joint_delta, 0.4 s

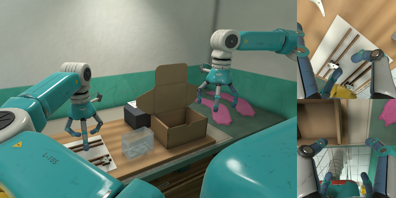R joints 115 58 -79 106 -63 91 31, 416 -146 164, 0 0 -100, -74 -67 0, 100, tips 0 -57 123, 57 0 123, 0 57 123, -57 0 123. L joints 88 56 -63 74 -88 99 -61, 571 292 75, 0 0 -100, -15 -99 0, 28, tips 0 21 112, 96 0 108, 0 -21 111, -96 0 109. Torso joints 301. Base. Camera 2 352 415, 82 -44 -37, -47 -88 0

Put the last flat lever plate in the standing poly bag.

R500500500500500500500501t500500500i500500499m500500500r500500500 L507469484310471486117501t500500500i500500501m500500500r500500500
